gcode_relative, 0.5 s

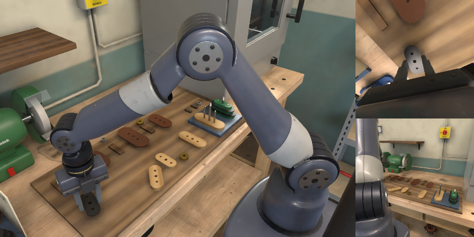R 459 334 924, 0 0 -100, -28 -96 0, 37. Base. Camera -35 562 1536, 53 -62 -58, -76 -65 0

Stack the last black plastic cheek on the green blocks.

G91 G1 X-4.2 Y-103.6 Z25.0 A-0.2 B-0.3 C3.1 S0.0
